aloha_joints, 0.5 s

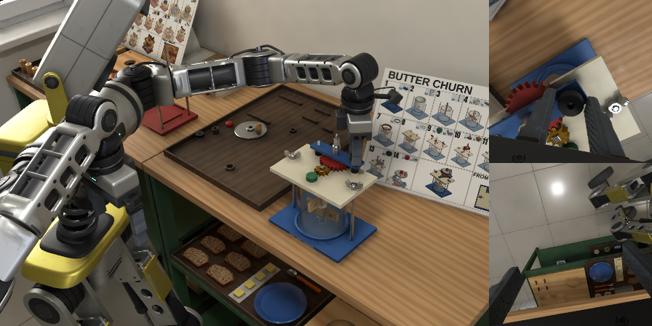R joints 117 57 -70 130 -49 110 -162, 249 -198 332, 0 0 -100, -91 41 0, 110. L joints 89 35 -71 65 81 -106 -132, 558 266 212, 0 0 -100, 35 -94 0, 33. Torso joints 438. Base. Camera 756 -806 970, -33 75 -58, 93 35 -7
[1.554, 0.616, -1.244, 1.130, 1.417, -1.851, -2.298, 0.30, 2.035, 0.988, -1.214, 2.272, -0.853, 1.928, -2.825, 1.00, 0.438, 0.000, 0.000, 0.000]

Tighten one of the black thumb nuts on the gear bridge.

[1.524, 0.608, -1.195, 1.127, 1.378, -1.868, -1.315, 0.30, 2.029, 0.992, -1.217, 2.281, -0.860, 1.922, -2.825, 1.00, 0.441, 0.000, 0.000, 0.000]
